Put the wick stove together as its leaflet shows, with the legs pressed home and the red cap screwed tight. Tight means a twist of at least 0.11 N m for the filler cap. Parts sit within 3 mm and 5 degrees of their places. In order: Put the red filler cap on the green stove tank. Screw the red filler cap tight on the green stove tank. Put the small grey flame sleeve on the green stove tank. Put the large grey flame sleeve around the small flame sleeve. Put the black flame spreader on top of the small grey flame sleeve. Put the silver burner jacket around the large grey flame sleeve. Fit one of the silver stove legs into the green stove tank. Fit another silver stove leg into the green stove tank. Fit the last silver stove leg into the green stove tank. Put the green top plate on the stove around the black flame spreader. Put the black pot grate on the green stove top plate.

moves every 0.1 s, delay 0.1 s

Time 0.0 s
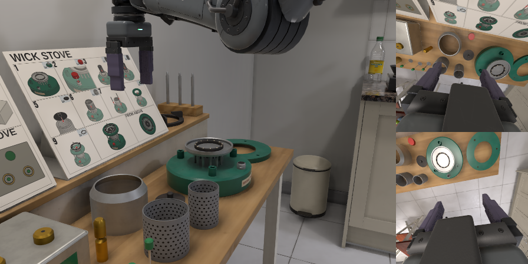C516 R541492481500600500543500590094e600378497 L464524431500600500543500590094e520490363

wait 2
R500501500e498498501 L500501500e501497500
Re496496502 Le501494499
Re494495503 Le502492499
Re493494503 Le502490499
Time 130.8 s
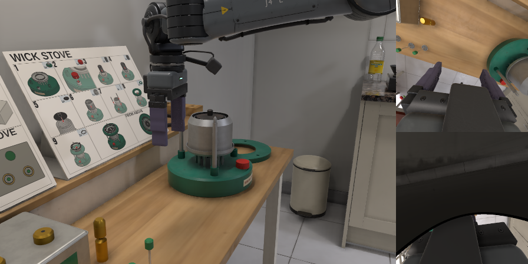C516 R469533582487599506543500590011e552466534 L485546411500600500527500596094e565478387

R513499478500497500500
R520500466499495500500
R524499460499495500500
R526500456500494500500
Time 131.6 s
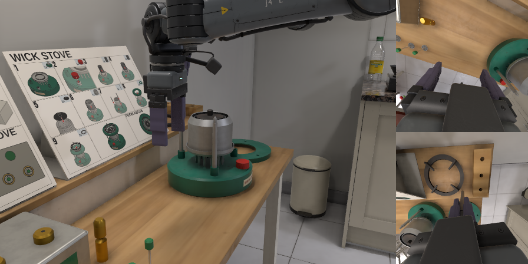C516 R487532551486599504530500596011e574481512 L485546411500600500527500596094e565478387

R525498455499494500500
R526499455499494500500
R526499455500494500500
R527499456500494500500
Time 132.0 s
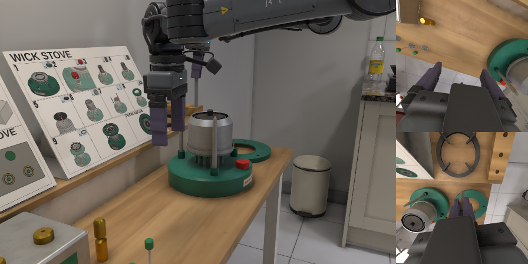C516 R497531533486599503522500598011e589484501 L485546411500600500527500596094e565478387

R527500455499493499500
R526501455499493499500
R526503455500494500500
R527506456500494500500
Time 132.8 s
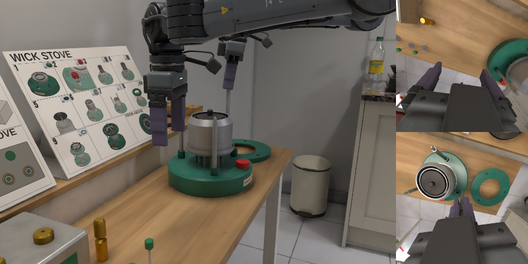C516 R522535491486599500502500600011e617482506 L485546411500600500527500596094e565478387

R508522486499498500500
R503523494
R501521498
R500517501
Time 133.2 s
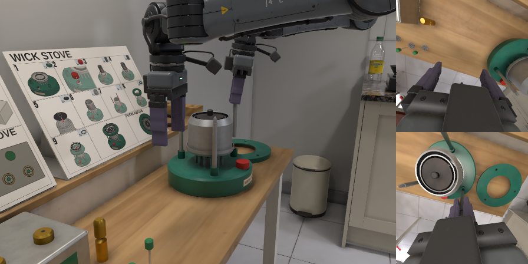C516 R525544485486599499499501600011e618481515 L485546411500600500527500596094e565478387

R500512501
R500506500
hold
hold
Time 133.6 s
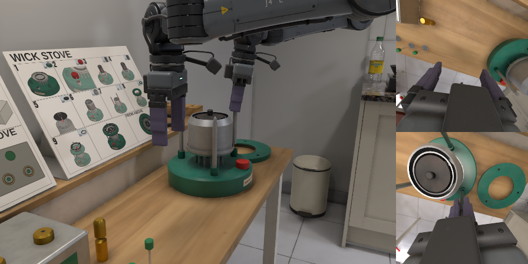C516 R525549485486599499499501600011e616480517 L485546411500600500527500596094e565478387

R500504501e496500505
R500509501e494500507
R500510502e496500504
R501509500e498500502
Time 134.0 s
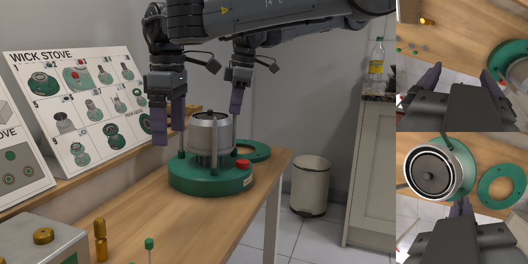C516 R525551486485599499499501600011e615480519 L485546411500600500527500596094e565478387

R500508500e497500502
R500508501
R500509500
R500510500501500500500
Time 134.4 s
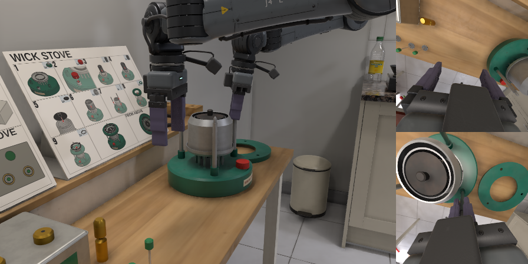C516 R525555486486599499499501600011e614480520 L485546411500600500527500596094e565478387

R500510501
R500510501
hold
R500506501
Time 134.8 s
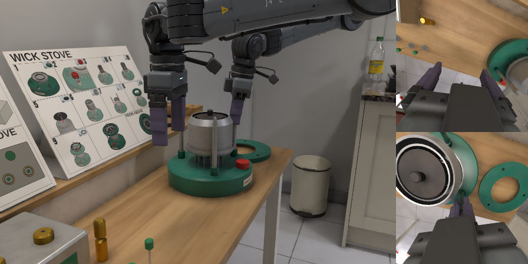C516 R525558486486599500499500600011e612480522 L485546411500600500527500596094e565478387

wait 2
R500504501
R500503501
R500501501
R500500501
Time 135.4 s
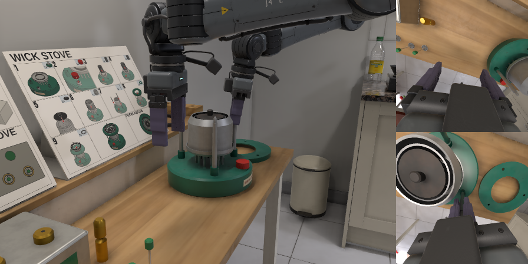C516 R525558486486599499499500600011e612480522 L485546411500600500527500596094e565478387

R500499500
hold
hold
hold
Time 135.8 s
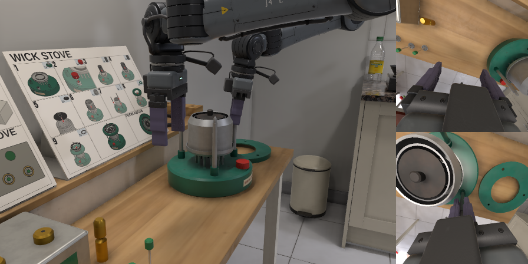C516 R525558486486599499499500600011e612480522 L485546411500600500527500596094e565478387

R500499501500500500514
R500499500500500500510
hold
hold
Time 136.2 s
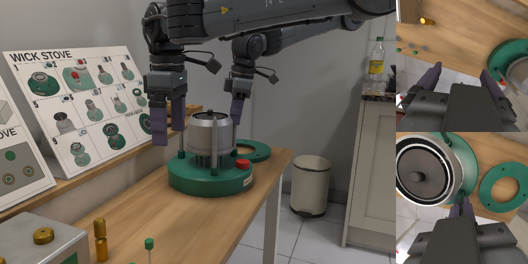C516 R525558486486599500499500600011e612480521 L485546411500600500527500596094e565478387

hold
hold
R501494500
R502483500
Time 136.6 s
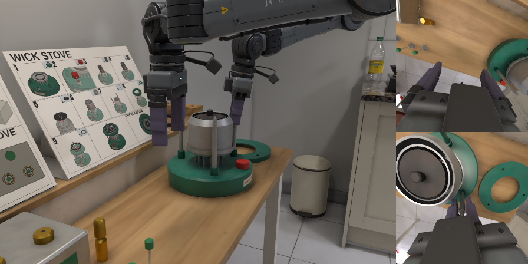C516 R525558486486599500499500600021e613480521 L485546411500600500527500596094e565478387

R504471502500500499540
R506461507500500499540
R506463519500501499540
R504475535500501498540
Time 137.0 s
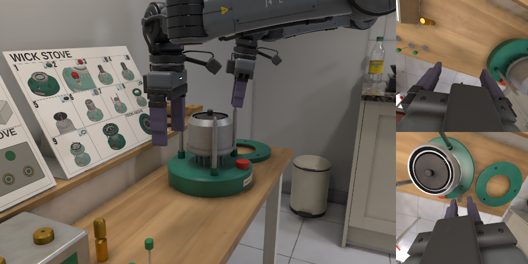C516 R527544488486599499499501600032e618480516 L485546411500600500527500596094e565478387

R504489546500502497533
R505502550501502497500
R507514549501502497500
R507524546500503497500
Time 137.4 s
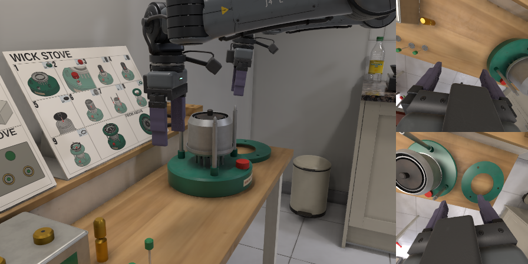C516 R529541508490599499502501600072e623480498 L485546411500600500527500596094e565478387

R506529542500503497500
R506530541501502497500
R507530541501502498500
R507530541500502498500
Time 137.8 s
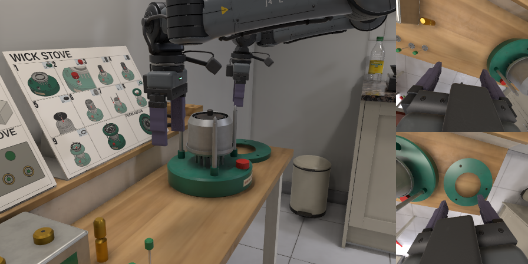C516 R532553527495600500506501600072e617481497 L485546411500600500527500596094e565478387

R507530540500502497500
R506530540500502497500
R506531536501502498500
R505532527
